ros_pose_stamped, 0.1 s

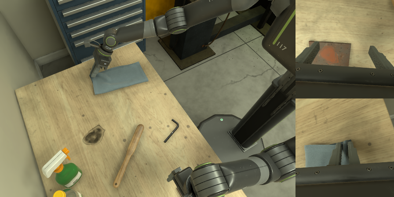R 681 -535 27, 60 4 -80, -17 -97 -17, 14. L 641 140 172, 16 -5 -99, 0 -100 5, 110. Camera 773 162 892, -25 -44 -86, -87 49 0
right_pose: {position: {x: 0.6805, y: -0.5352, z: 0.0269}, orientation: {x: -0.942, y: 0.107, z: -0.312, w: 0.055}}
right_gripper: {position: 0.0136}
left_pose: {position: {x: 0.6414, y: 0.1404, z: 0.1716}, orientation: {x: 0.996, y: -0.001, z: 0.082, w: 0.023}}
left_gripper: {position: 0.1100}

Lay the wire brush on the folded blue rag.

right_pose: {position: {x: 0.6752, y: -0.5337, z: 0.0413}, orientation: {x: -0.944, y: 0.098, z: -0.310, w: 0.056}}
left_pose: {position: {x: 0.6416, y: 0.1405, z: 0.1714}, orientation: {x: 0.996, y: -0.001, z: 0.082, w: 0.023}}
